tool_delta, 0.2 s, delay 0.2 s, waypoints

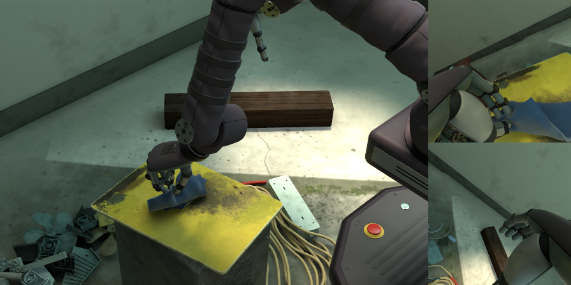R 81 976 1490, 0 100 0, -67 0 74, 114, tips 15 -24 137, 21 109 141, 4 109 141, -13 110 136, -28 111 118. L -89 1069 1084, -4 100 1, 95 4 -32, 0, tips 14 -31 140, 24 -45 141, 5 -45 140, -9 -34 62, -22 -33 55. Camera 1524, 0 66 76, 100 0 0

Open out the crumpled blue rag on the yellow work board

R500500500500500500500 L485536431494499533500t502480494i497510495m500508495r500497496l499499497
